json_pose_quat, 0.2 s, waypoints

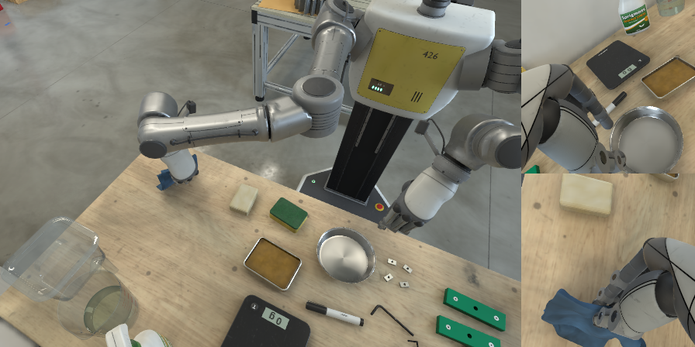R 599 -466 110, -23 -53 -82, 33 75 -57, 0, tips 17 42 135, 26 55 136, 7 56 135, -11 52 132. L 550 71 194, -3 -17 -99, -98 21 0, 17, tips 15 -28 134, 16 -74 136, 7 -47 80, -11 -43 71. Camera 948 -49 759, -54 -26 -80, -44 90 1
{"right": {"position": [0.599, -0.466, 0.110], "rotation": [0.060, -0.198, -0.933, 0.295], "gripper": 0.000, "thumb": [0.017, 0.042, 0.135], "index": [0.026, 0.055, 0.136], "middle": [0.007, 0.056, 0.135], "ring": [-0.011, 0.052, 0.132]}, "left": {"position": [0.550, 0.071, 0.194], "rotation": [0.066, 0.625, -0.776, 0.056], "gripper": 0.017, "thumb": [0.015, -0.028, 0.134], "index": [0.016, -0.074, 0.136], "middle": [0.007, -0.047, 0.080], "ring": [-0.011, -0.043, 0.071]}}

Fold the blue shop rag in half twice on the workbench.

{"right": {"position": [0.609, -0.452, 0.104], "thumb": [0.022, 0.078, 0.117], "index": [0.020, 0.035, 0.126], "middle": [0.006, 0.045, 0.130], "ring": [-0.011, 0.052, 0.131]}, "left": {"position": [0.551, 0.071, 0.194], "index": [0.016, -0.073, 0.136], "ring": [-0.011, -0.043, 0.072]}}
